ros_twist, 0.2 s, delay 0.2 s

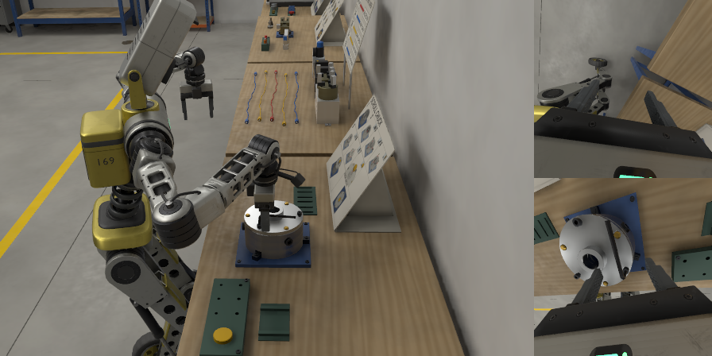R 318 -309 142, 5 17 -98, -28 -94 -17, 75. L 234 358 165, 0 0 -100, 100 -7 0, 80. Base. Camera 51 -1472 912, 20 85 -48, 97 -24 -2

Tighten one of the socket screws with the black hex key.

right_twist: {linear: {x: -0.002, y: -0.003, z: 0.003}, angular: {x: -0.06, y: 0.01, z: 0.00}}
right_gripper: {position: 0.080}
left_twist: {linear: {x: 0.000, y: 0.000, z: 0.000}, angular: {x: 0.00, y: 0.00, z: 0.00}}
left_gripper: {position: 0.080}
cmd_vel: {linear: {x: 0.000, y: 0.000}, angular: {z: 0.00}}
